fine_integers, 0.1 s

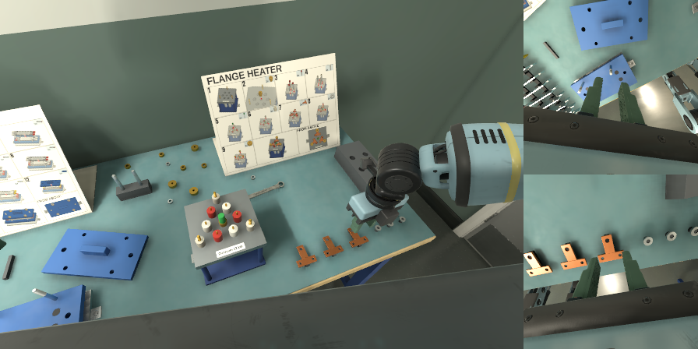R 379 -290 72, 0 -1 -100, 24 -97 1, 34. L 338 398 251, 0 -1 -100, -53 -85 1, 25. Base. Head -7 50. Camera 122 -9 613, 63 -8 -77, -12 -99 0
37931,-28990,7204,31069,3707,37,3370,33809,39819,25104,30099,-8598,43,2485,0,0,0,-1213,8785

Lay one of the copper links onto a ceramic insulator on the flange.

37943,-29025,7208,31070,3709,35,3370,33937,39802,25112,30182,-8622,21,2484,4,-4,2,-1216,8782
